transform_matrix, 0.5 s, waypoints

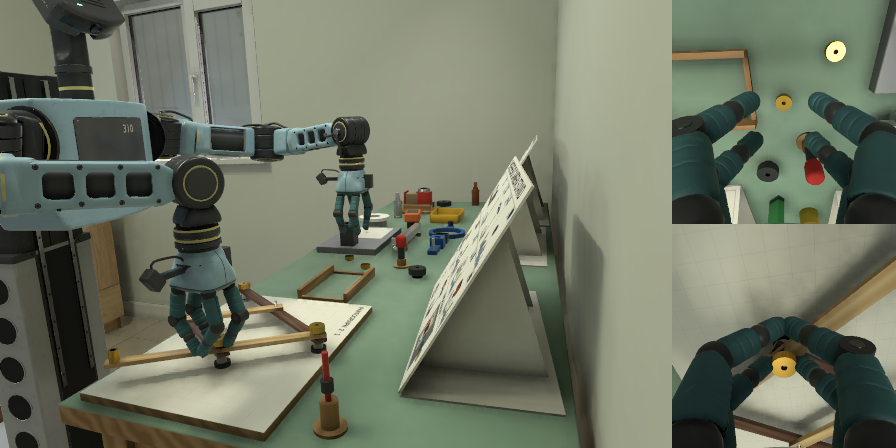R 427 -273 45, 0 0 -100, -96 29 0, 0, tips 19 -5 130, 19 6 130, -19 16 131, -19 -16 131. L 536 260 92, -1 0 -100, 21 98 0, 36, tips 19 26 131, 19 -26 131, -19 -26 131, -19 26 131. Base. Camera 743 -838 326, -22 96 -20, 98 21 -5
right matrix: -0.290 -0.957 -0.002 0.427 -0.957 0.290 -0.001 -0.273 0.001 0.002 -1.000 0.045; gripper: 0.000; thumb: 0.019 -0.005 0.130; index: 0.019 0.006 0.130; middle: -0.019 0.016 0.131; ring: -0.019 -0.016 0.131
left matrix: -0.977 0.213 -0.006 0.536 0.213 0.977 0.001 0.260 0.006 -0.001 -1.000 0.092; gripper: 0.036; thumb: 0.019 0.026 0.131; index: 0.019 -0.026 0.131; middle: -0.019 -0.026 0.131; ring: -0.019 0.026 0.131
base: 0.000 0.000 0.000

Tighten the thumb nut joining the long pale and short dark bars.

right matrix: -0.670 -0.742 -0.004 0.419 -0.742 0.670 0.000 -0.269 0.002 0.003 -1.000 0.045; gripper: 0.001; thumb: 0.019 0.005 0.125; index: 0.019 -0.010 0.121; middle: -0.019 -0.002 0.123; ring: -0.019 0.002 0.123
left matrix: -0.976 0.218 -0.008 0.536 0.218 0.976 -0.001 0.260 0.007 -0.003 -1.000 0.092; index: 0.019 -0.025 0.131; middle: -0.019 -0.025 0.131; ring: -0.019 0.027 0.131
